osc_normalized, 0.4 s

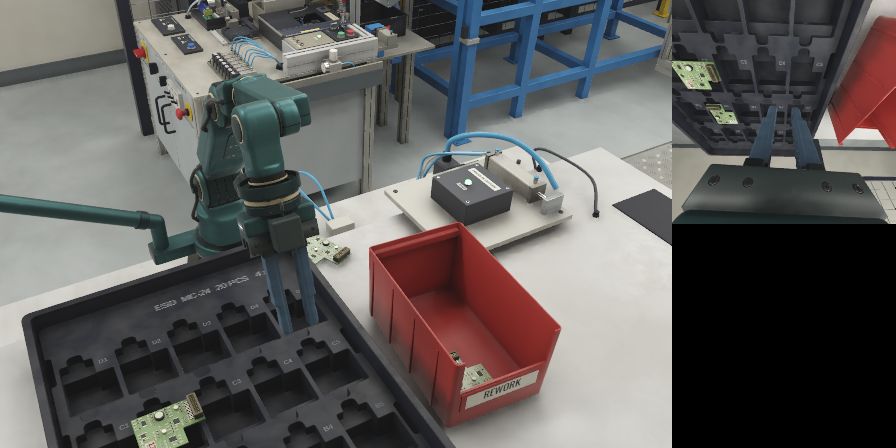R 382 -37 150, 36 0 -93, 6 100 3, 21. Camera 893 -258 712, -70 37 -61, 47 88 0

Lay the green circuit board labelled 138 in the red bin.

[-0.063, -0.519, -0.191, -0.022, 0.095, 0.059, 0.48]
